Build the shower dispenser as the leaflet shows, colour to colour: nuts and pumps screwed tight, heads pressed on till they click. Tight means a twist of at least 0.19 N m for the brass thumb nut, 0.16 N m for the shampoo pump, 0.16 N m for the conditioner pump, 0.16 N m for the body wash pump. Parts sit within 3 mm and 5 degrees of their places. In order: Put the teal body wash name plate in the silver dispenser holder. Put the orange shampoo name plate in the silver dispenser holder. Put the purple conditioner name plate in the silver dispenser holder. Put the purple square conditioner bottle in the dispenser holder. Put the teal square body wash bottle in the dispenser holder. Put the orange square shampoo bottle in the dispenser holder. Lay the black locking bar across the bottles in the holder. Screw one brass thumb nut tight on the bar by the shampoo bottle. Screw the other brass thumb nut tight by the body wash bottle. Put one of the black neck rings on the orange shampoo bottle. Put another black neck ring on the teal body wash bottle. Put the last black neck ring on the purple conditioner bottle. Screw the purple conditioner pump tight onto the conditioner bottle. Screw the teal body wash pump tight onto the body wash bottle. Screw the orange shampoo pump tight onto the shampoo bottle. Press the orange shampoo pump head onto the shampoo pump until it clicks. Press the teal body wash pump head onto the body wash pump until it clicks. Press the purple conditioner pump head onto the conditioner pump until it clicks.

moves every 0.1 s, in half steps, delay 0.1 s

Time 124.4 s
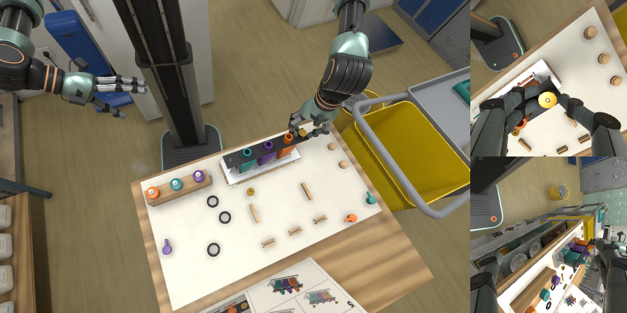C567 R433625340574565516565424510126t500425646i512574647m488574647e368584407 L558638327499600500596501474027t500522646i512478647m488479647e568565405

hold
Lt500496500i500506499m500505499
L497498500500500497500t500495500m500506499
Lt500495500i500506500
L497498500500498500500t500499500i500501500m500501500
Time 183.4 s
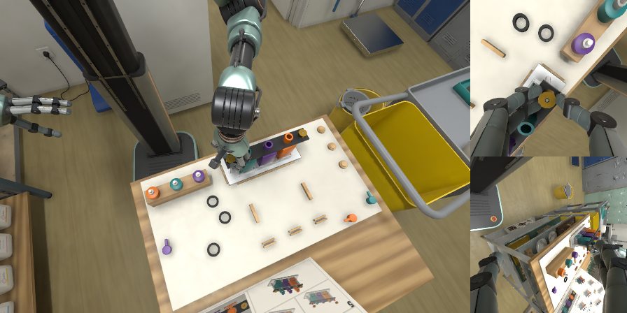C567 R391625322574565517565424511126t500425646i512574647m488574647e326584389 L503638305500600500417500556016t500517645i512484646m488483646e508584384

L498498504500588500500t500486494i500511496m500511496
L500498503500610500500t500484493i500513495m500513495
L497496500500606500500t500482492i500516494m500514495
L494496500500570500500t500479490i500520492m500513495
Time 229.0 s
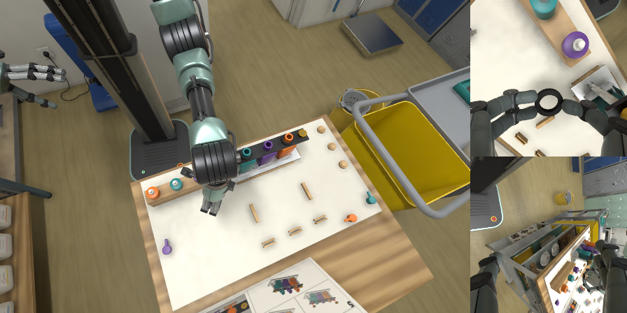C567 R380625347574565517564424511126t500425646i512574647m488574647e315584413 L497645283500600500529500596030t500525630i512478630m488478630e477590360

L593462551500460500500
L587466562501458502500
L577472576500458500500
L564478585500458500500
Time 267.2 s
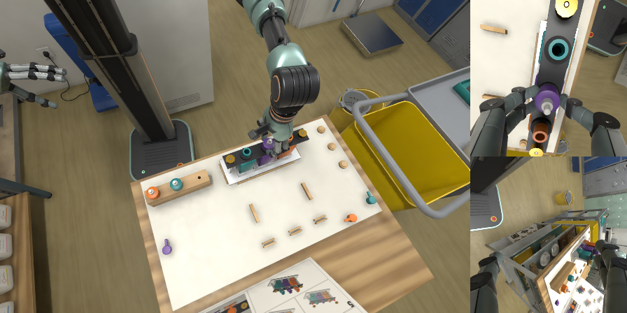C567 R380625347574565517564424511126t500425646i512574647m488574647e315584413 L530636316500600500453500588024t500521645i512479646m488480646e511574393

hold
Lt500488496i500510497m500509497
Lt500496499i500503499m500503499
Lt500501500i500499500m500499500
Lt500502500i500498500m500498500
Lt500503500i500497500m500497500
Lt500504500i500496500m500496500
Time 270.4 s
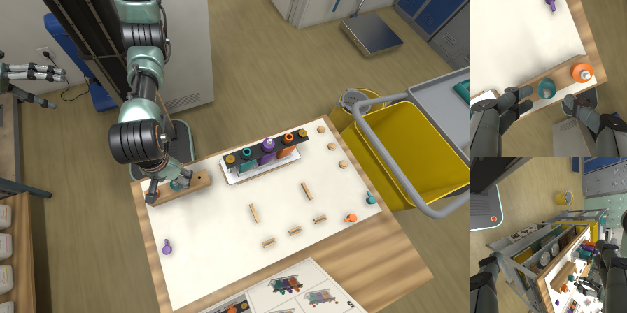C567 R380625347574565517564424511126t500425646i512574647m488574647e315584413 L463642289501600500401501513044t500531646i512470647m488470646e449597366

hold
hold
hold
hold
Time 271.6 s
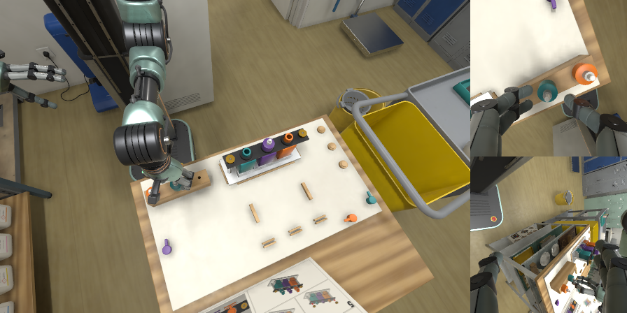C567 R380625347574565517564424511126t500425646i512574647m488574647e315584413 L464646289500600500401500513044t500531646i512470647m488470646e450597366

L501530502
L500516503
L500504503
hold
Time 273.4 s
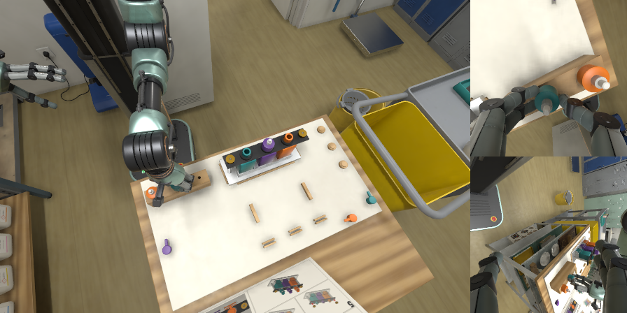C567 R380625347574565517564424511126t500425646i512574647m488574647e315584413 L464650289500600500401500513026t500521645i512479646m488477646e450597367

L500476503
L500452503
L500434500i500512496
L501426502497500500500
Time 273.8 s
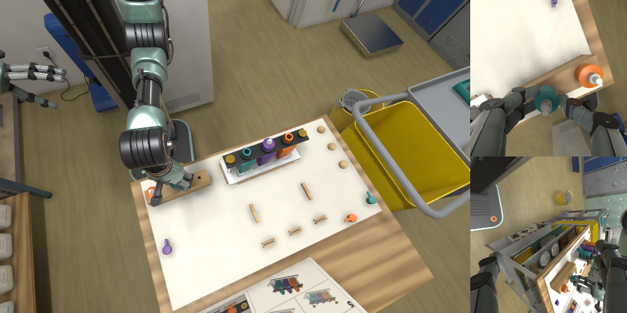C567 R380625347574565517564424511126t500425646i512574647m488574647e315584413 L464644289500600500401500513025t500520645i512479646m488477646e450597366

L504420505490496501500
L514424509484490503500
L543444521487464506500
L573460534492438509500
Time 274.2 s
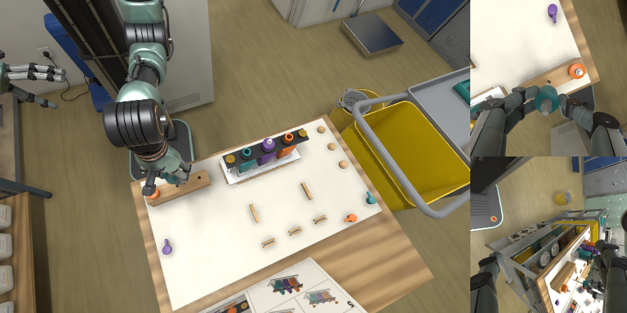C567 R380625347574565517564424511126t500425646i512574647m488574647e315584413 L465630289499600493400500510025t500520645i512479646m488477646e451597367

L588468540497426508500
L595470541499424508500
L591470540502424509500
L591468540504420510500
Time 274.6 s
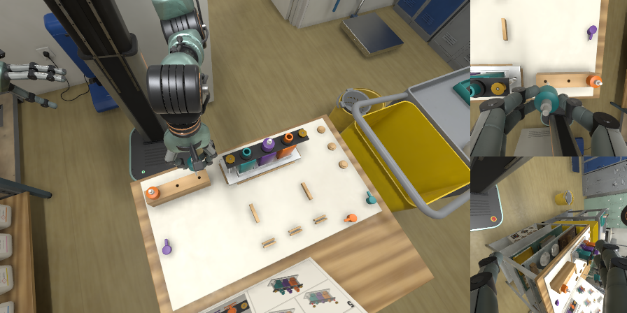C567 R380625347574565517564424511126t500425646i512574647m488574647e315584413 L485621297498599489411493454025t500520645i512480646m488477646e483593378

L587470538505422509500
L587470538507424508500
L584470538505426506500
L579474535505430503500
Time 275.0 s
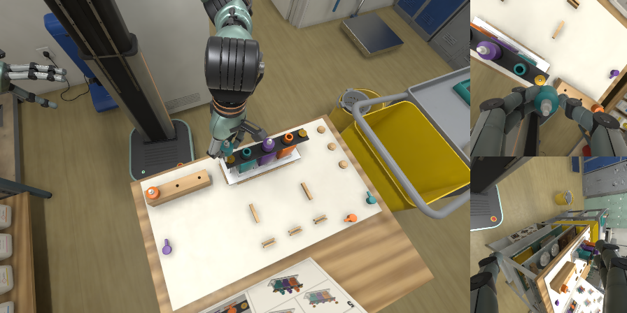C567 R380625347574565517564424511126t500425646i512574647m488574647e315584413 L505615305498600491451492413025t500520645i512480646m488477646e507579387

L552494523511452501500
L525514510516476500500
L504514502511492498500
hold
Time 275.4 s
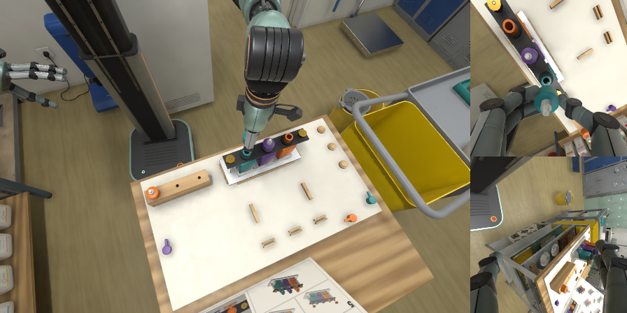C567 R380625347574565517564424511126t500425646i512574647m488574647e315584413 L515615309499600499479499402025t500520645i512480646m488477646e509576386

hold
hold
hold
hold
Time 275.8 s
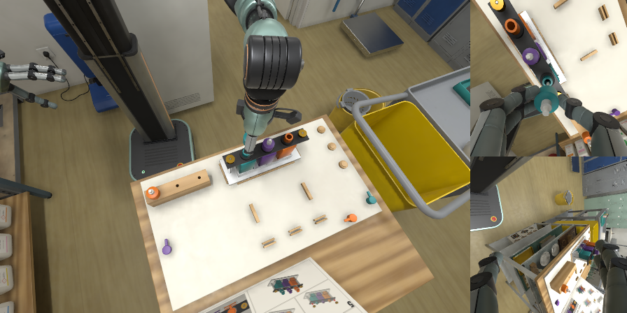C567 R380625347574565517564424511126t500425646i512574647m488574647e315584413 L515615309500600500479500402025t500520645i512480646m488477646e509577386

L498516501
L497536500500500503500
L497548500
L498550501
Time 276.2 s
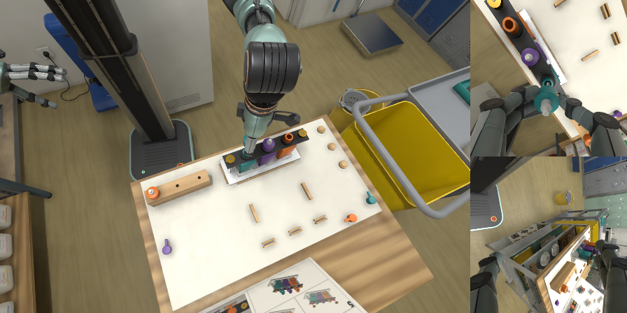C567 R380625347574565517564424511126t500425646i512574647m488574647e315584413 L515619309499600500479500402025t500520645i512480646m488477646e508578386

L498546504
L498540504
L497526503
L498516501
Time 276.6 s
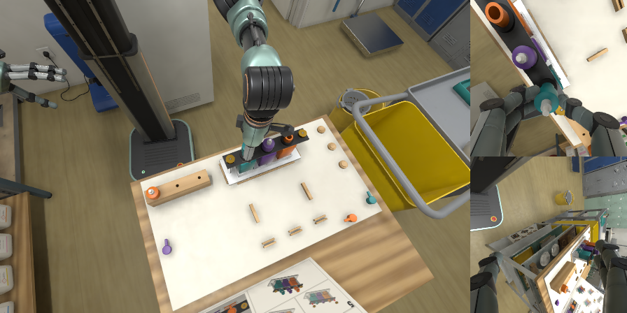C567 R380625347574565517564424511126t500425646i512574647m488574647e315584413 L515631309498600500479500402025t500520645i512480646m488477646e503582387

L498510501
L498508501
L498508501t500486495m500514495
hold
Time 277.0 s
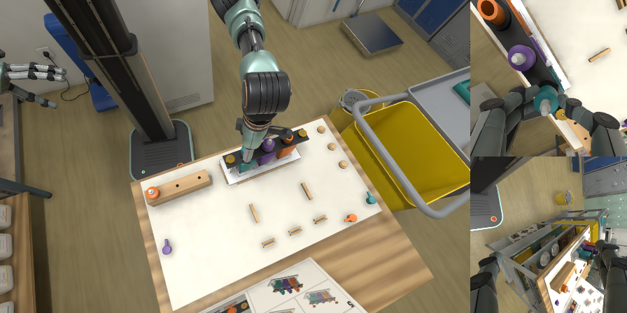C567 R380625347574565517564424511126t500425646i512574647m488574647e315584413 L515632309499600500479500402024t500520645i512480646m488477646e502583387

hold
L498494501
L498484501
L497476500
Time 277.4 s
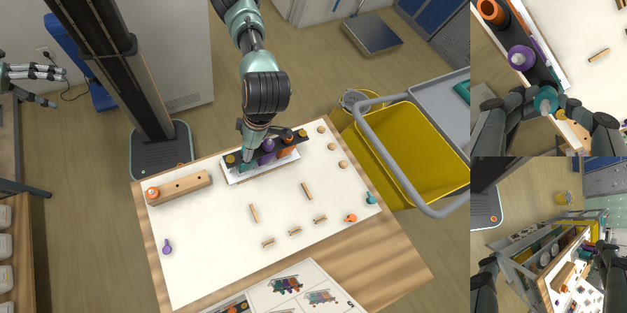C567 R380625347574565517564424511126t500425646i512574647m488574647e315584413 L515631309499600500479500402025t500520645i512480646m488477646e503582387

L497470500
L497468503
L497468503
L498470501
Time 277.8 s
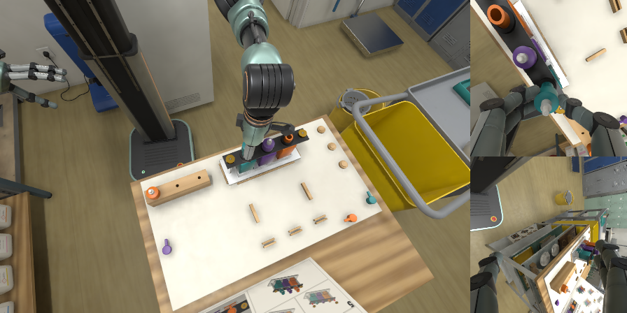C567 R380625347574565517564424511126t500425646i512574647m488574647e315584413 L515627309499600500479500402025t500520645i512480646m488477646e505581387

L500472503
L498470501
L498470501
L498472501
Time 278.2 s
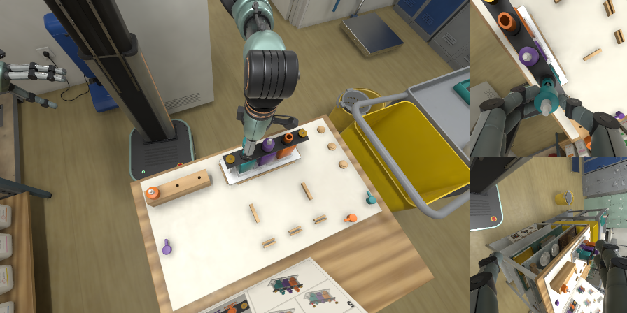C567 R380625347574565517564424511126t500425646i512574647m488574647e315584413 L515620309499600500479500402025t500520645i512480646m488477646e508578386

L498474501
L498484501
hold
L497498503
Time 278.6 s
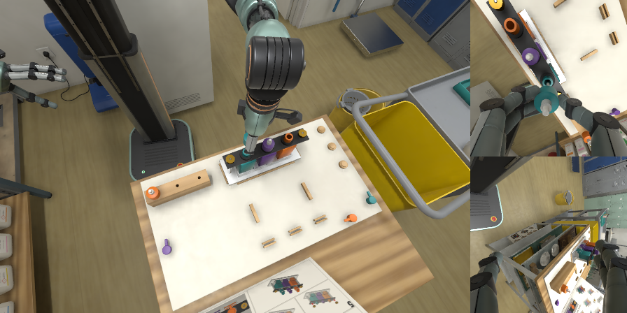C567 R380625347574565517564424511126t500425646i512574647m488574647e315584413 L515616309499600500479500402024t500520645i512480646m488477646e509576386

hold
L498500501
L497516500502500499500
L494534500503500500500
L496546501
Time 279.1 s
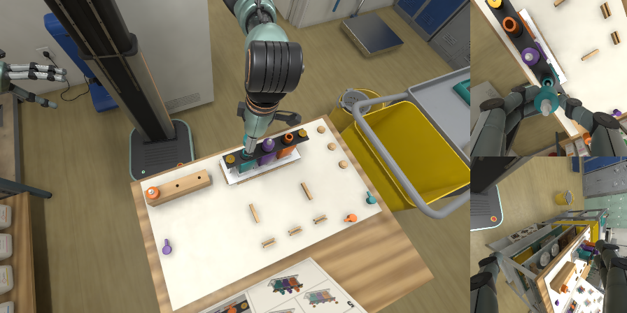C567 R380625347574565517564424511126t500425646i512574647m488574647e315584413 L515620309499600501479501402024t500520645i512480646m488477646e507579385

L498548501
L498546501
L497538503
L498526501
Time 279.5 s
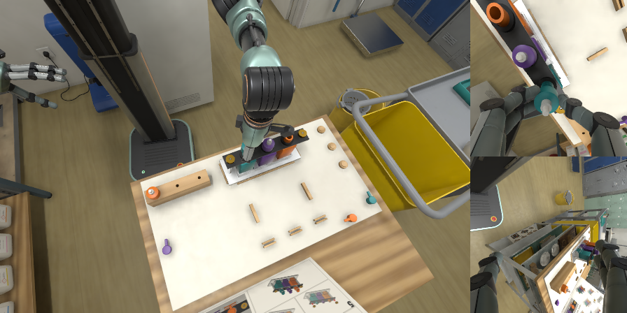C567 R380625347574565517564424511126t500425646i512574647m488574647e315584413 L515630309498600502479501402024t500520645i512480646m488477646e503582386

L498516501
L498510501
L497508503
L500508503i500510497
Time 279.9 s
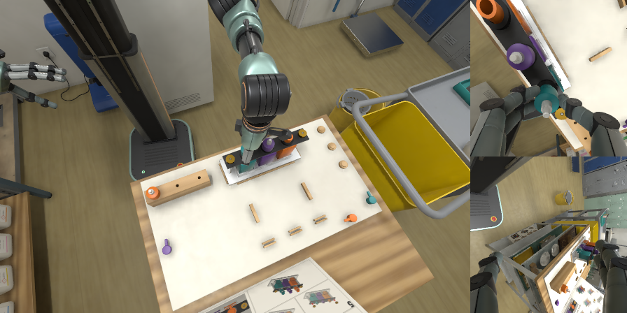C567 R380625347574565517564424511126t500425646i512574647m488574647e315584413 L514632309499600501479501402024t500520645i512481645m488478646e501583386

hold
hold
L501494502
L500484503
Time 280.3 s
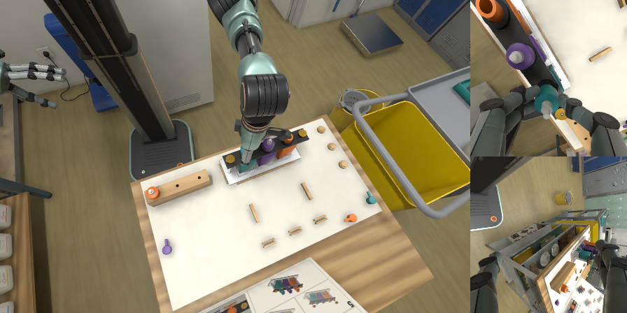C567 R380625347574565517564424511126t500425646i512574647m488574647e315584413 L515632309499600501479501402024t500520645i512480646m488478646e502583386

L498476501
L498470501
L497468503
L497470503
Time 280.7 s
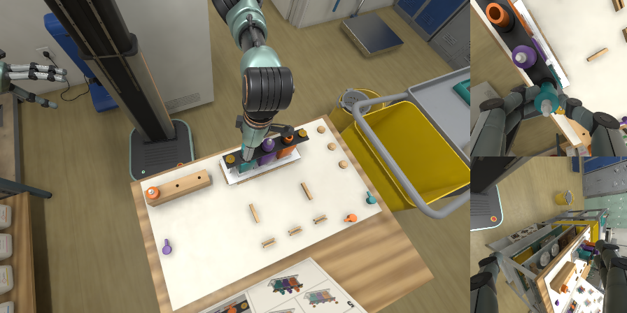C567 R380625347574565517564424511126t500425646i512574647m488574647e315584413 L515627309499600502479501402024t500520645i512480646m488478646e504581386

L498468501
L498470501
L498472501
L498470501
